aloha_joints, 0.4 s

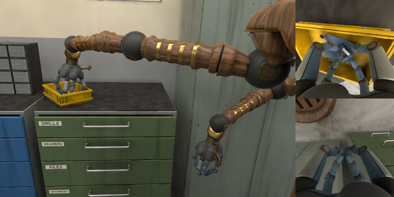R joints -14 69 -109 100 55 -75 79, 336 299 679, 12 12 -99, 70 70 17, 20, tips 0 -20 179, 20 0 179, 0 20 179, -19 0 179. L joints 67 98 -118 27 117 -69 45, 627 1006 995, 19 21 -96, -3 -98 -21, 64, tips 0 42 179, 42 0 179, 0 -42 179, -44 1 179. Torso joints 268. Camera -518 647 1344, 95 -7 -31, -6 -100 3
[1.163, 1.710, -2.053, 0.469, 2.040, -1.199, 0.782, 0.33, 0.000, 0.042, 0.179, 0.042, 0.000, 0.179, 0.000, -0.042, 0.179, -0.044, 0.001, 0.179, -0.252, 1.202, -1.894, 1.745, 0.961, -1.301, 1.370, 0.10, 0.000, -0.020, 0.179, 0.020, 0.000, 0.179, 0.000, 0.020, 0.179, -0.019, 0.000, 0.179, 0.268]

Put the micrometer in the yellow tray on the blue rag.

[1.263, 1.807, -2.026, 0.683, 2.005, -1.140, 0.884, 0.33, 0.000, 0.042, 0.179, 0.042, 0.000, 0.179, 0.000, -0.041, 0.179, -0.042, 0.001, 0.178, -0.252, 1.202, -1.894, 1.745, 0.961, -1.301, 1.371, 0.11, 0.000, -0.020, 0.179, 0.020, 0.000, 0.179, 0.000, 0.020, 0.179, -0.020, 0.000, 0.179, 0.268]
